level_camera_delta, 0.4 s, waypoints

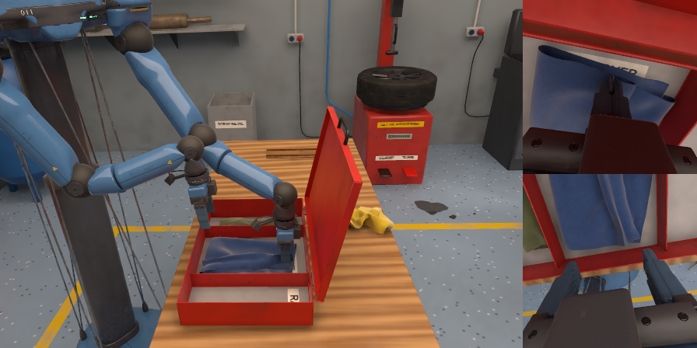R -190 656 1016, 11 99 -1, -3 -1 -100, 80. L 43 801 994, 0 100 0, -3 0 -100, 4. Base. Camera 834, -2 45 89, 100 4 0

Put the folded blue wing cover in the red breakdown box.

R500500500 L499489487500500500499 B500500500
